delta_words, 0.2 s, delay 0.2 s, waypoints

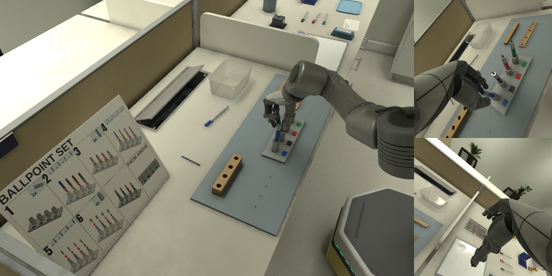R 478 448 1378, 0 100 0, -89 0 46, 104, tips 9 -10 133, 25 112 135, 7 113 135, -11 113 131. L 233 729 830, 10 99 -14, 53 -17 -83, 21, tips 15 -32 135, 26 -69 135, 7 -69 136, -11 -43 71. Base. Camera 865, 0 69 73, 100 -1 0

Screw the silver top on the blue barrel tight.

R away 1 tipaway 0 L left 1 up 1 away 3 ccw 50 tipleft 1 close 5t501496500i500503500m500504500r500500500 B500500500
